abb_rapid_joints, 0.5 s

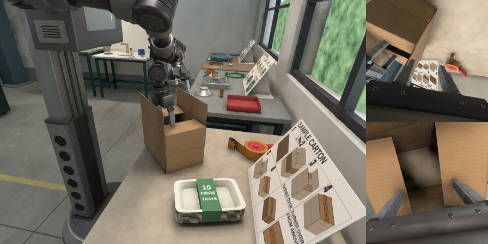R joints 86 5 -127 110 -51 -22 -32, 407 -61 198, 11 9 -99, 66 -75 0, 110. L joints 36 56 -66 120 -34 -19 77, 434 176 247, 33 -64 -69, 74 63 -23, 53. Torso joints 931. Base. Camera 629 -845 589, -17 88 -45, 98 19 2
T_ROB_R: MoveAbsJ [86.3,5.1,-126.7,109.6,-51.5,-22.1,-31.8], vmax, fine, tool0;
T_ROB_R: g_MoveTo 109.9;
T_ROB_L: MoveAbsJ [35.8,56.0,-65.5,120.0,-34.4,-19.0,77.3], vmax, fine, tool0;
T_ROB_L: g_MoveTo 52.8;
Set_torso [931.2];
Set_base [0.0,0.0,0.0];

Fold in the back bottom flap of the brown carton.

T_ROB_R: MoveAbsJ [86.0,5.3,-126.7,109.3,-51.1,-22.0,-32.3], vmax, fine, tool0;
T_ROB_R: g_MoveTo 110.0;
T_ROB_L: MoveAbsJ [54.5,41.7,-66.1,105.5,-57.5,-0.3,92.4], vmax, fine, tool0;
T_ROB_L: g_MoveTo 63.6;
